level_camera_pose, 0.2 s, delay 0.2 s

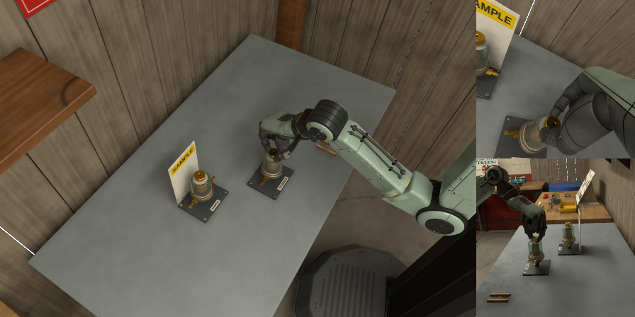R 95 832 605, 0 100 0, -60 0 80, 11, tips 25 35 148, 23 75 150, 9 54 76, -13 51 68. Camera 974, 0 82 57, 100 0 0
R524708401500600500440500580011t500500500i500500500m500500500r500500500

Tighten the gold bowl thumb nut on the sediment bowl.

R524708402500600500445500583000t500528490i503474490m500499501
